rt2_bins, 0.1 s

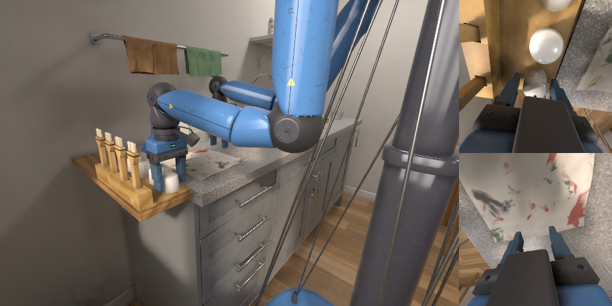R 493 -25 966, 0 0 -100, 100 1 0, 55. L 373 284 942, 0 0 -100, 2 -100 0, 62. Base. Camera -110 573 1199, 64 -70 -31, -74 -68 1

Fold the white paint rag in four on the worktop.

0 128 128 128 128 128 128 106 129 127 131 128 128 128 87 128 128 128
